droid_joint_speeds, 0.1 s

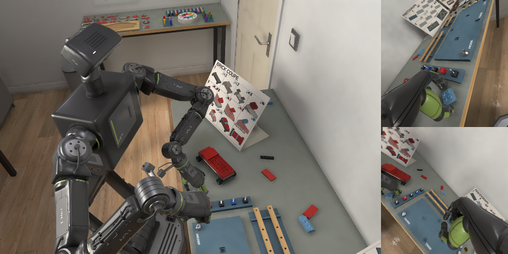R joints 53 59 -22 114 85 -92 2, 441 -271 325, 0 0 -100, 77 64 0, 0, tips 17 37 106, 18 57 108, 6 43 74, -10 40 66, -22 39 60. L joints 62 23 -107 120 16 -81 93, 349 -1 28, 0 0 -100, -96 28 0, 48, tips 15 -15 124, 24 -79 125, 6 -78 125, -10 -40 66, -22 -39 60. Torso joints 466. Base. Camera 585 -675 1061, -24 70 -68, 96 28 -5

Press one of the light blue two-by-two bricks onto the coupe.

[0.00, 0.00, 0.00, 0.00, 0.00, 0.00, 0.00, 1.00, 0.000, 0.000, 0.000, 0.000, 0.000, 0.000, 0.000, 0.000, 0.000, 0.000, 0.000, 0.000, 0.000, 0.000, 0.000, -0.02, 0.00, -0.01, -0.02, -0.02, 0.02, 0.00, 0.49, 0.000, 0.000, 0.000, 0.000, 0.000, 0.000, 0.000, 0.000, 0.000, 0.000, 0.000, 0.000, 0.000, 0.000, 0.000, 0.000, 0.000, 0.000, 0.00]
